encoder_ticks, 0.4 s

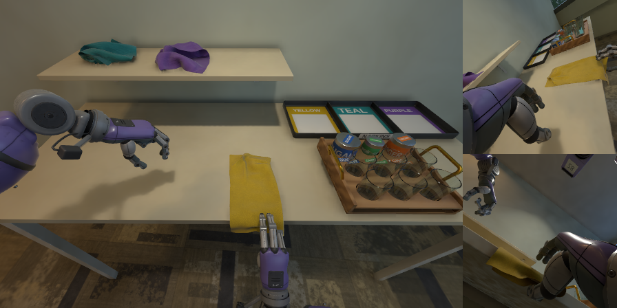R joints 40 29 -86 84 -106 -98 125, 392 -86 798, 100 -1 -9, 9 0 100, 53, tips 16 13 124, 24 81 125, 6 82 125, -10 40 66. L joints 70 61 -41 109 84 -61 -18, 509 203 932, 6 -8 -100, -61 79 -10, 40, tips 15 -19 125, 24 -74 126, 6 -75 125, -10 -40 66. Torso joints 413. Base. Head 0 46. Camera 173 0 1295, 70 0 -72, 0 -100 0
2497,2376,1068,3000,838,935,3465,53,16,13,124,24,81,125,6,82,125,-10,40,66,2850,2739,1584,3284,2999,1354,1848,40,15,-19,125,24,-74,126,6,-75,125,-10,-40,66,413,0,0,2048,2049,2569

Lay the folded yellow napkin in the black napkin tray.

2493,2370,1066,3014,831,936,3444,41,15,23,123,24,74,125,7,75,124,-10,41,65,2850,2739,1584,3284,3000,1355,1848,40,15,-19,124,24,-74,126,6,-75,125,-10,-40,67,413,0,0,2048,2049,2568
